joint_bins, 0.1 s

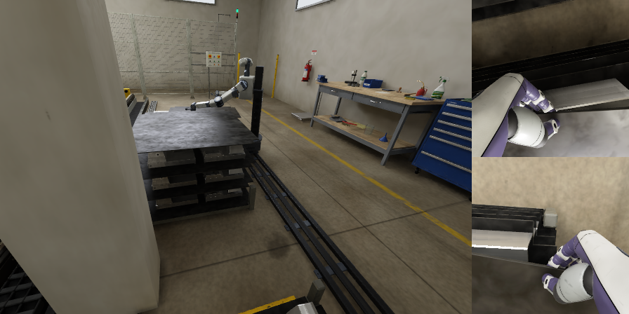R joints 37 37 -20 55 -119 85 -92, 610 -377 544, 14 83 -54, -1 -55 -84, 0, tips 14 45 122, 16 60 126, 4 59 126, -13 60 123, -28 74 109. L joints 51 37 -51 47 71 -58 144, 722 368 541, 73 -47 -50, 40 -31 86, 0, tips 15 -42 123, 17 -57 126, 4 -57 126, -12 -58 123, -28 -76 109. Torso joints 471. Base. Camera -324 2665 1315, 15 -87 -47, -98 -20 4

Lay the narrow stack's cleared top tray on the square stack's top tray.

128 128 128 127 128 128 128 0 128 128 128 128 128 128 128 128 128 128 128 128 128 128 128 129 128 127 127 129 129 128 0 128 128 128 128 128 128 128 128 128 128 128 128 128 128 128 131 128 128 128
